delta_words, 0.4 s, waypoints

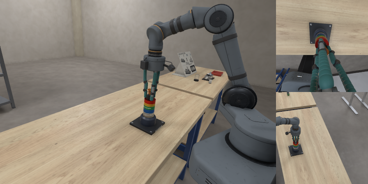R 82 294 714, 0 100 1, -18 -1 98, 34. Base. Camera 1323, 2 36 93, 100 -7 0

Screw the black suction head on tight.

R near 1 tipnear 1 cw 48 tipleft 1 close 10 B500500500
